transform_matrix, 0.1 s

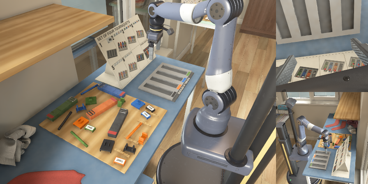R 419 -191 172, 0 0 -100, 0 100 0, 110. Base. Camera 138 769 698, 28 -73 -63, -93 -37 0
matrix: -1.000 0.001 0.000 0.419 0.001 1.000 -0.001 -0.191 0.000 -0.001 -1.000 0.172; gripper: 0.110
base: 0.000 0.000 0.000

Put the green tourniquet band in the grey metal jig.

matrix: -1.000 -0.017 0.002 0.421 -0.017 1.000 0.005 -0.187 -0.002 0.005 -1.000 0.170
